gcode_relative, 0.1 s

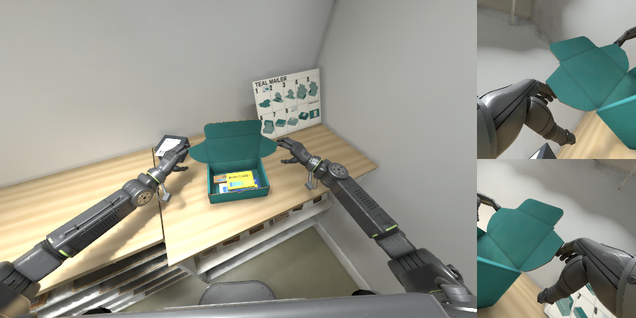R 567 -193 987, 60 58 -55, 39 39 83, 71, tips 13 -2 105, 18 81 105, 3 81 105, -11 81 102, -23 80 90. L 556 169 985, 67 -49 -56, -45 34 -83, 70, tips 12 2 104, 18 -79 105, 3 -81 105, -11 -81 102, -22 -79 90. Base. Head -3 48. Camera 132 -4 1444, 67 -3 -74, -5 -100 0

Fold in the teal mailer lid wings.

T1 G91 G1 X-0.1 Y-0.1 Z-0.7 A1.1 B-0.8 C-1.1 S70.8
T2 G91 G1 X0.0 Y0.0 Z0.0 A-0.3 B-0.8 C1.6 S70.0
T2 M100 (index) 0.8 -1.1 0.0
